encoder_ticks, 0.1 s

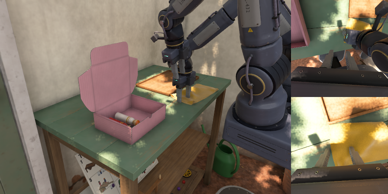R joints -64 68 -37 90 23 47 25, 407 83 15, 0 -8 -100, -2 -100 8, 54. L joints -3 9 -4 118 -2 52 3, 366 185 167, 1 -31 -95, 5 -95 31, 33. Torso joints 531. Base. Camera -128 836 427, 66 -63 -41, -69 -73 0
1318,2827,1623,3075,2308,2588,2337,54,2012,2150,2004,3389,2030,2644,2082,33,531,0,0,2048

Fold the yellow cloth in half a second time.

1325,2826,1630,3081,2312,2575,2330,57,2012,2149,2004,3388,2030,2646,2082,33,530,0,0,2048
